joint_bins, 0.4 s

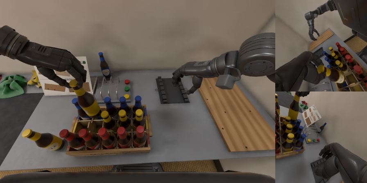R joints 91 71 -75 135 87 -64 22, 348 -178 1101, 2 3 -100, 71 70 4, 43, tips 15 18 125, 21 76 125, 3 76 125, -13 76 121, -27 79 109. L joints 88 75 -59 125 124 -76 -27, 304 210 1169, 4 -6 -100, -16 99 -7, 19, tips 15 -32 124, 21 -66 125, 4 -66 125, -13 -61 122, -28 -63 109. Torso joints 346. Base. Head 0 52. Camera 71 1 1431, 61 0 -79, 0 -100 0

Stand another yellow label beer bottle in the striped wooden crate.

128 128 128 128 128 128 128 114 128 128 128 128 128 128 128 128 128 128 128 128 128 128 128 121 142 132 146 138 131 111 12 128 128 128 128 128 128 128 128 128 128 128 128 128 128 128 128 128 128 128 128 128
